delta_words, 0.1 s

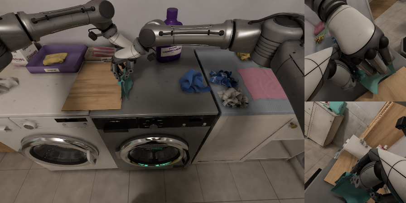R -127 411 493, -16 99 -1, -99 -16 2, 0, tips 18 45 132, 25 61 135, 6 61 135, -11 56 131. L -127 411 572, -16 99 1, -99 -16 2, 0, tips 18 -45 132, 25 -62 135, 6 -61 134, -11 -57 131. Base. Head 0 49. Camera 549, 0 76 65, 100 0 0

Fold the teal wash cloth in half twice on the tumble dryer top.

R left 26 near 2 tipleft 2t501514494i498489496m500495498r499500500 L left 27 near 2 tipleft 2t501487495i498510496m501504498r500500500
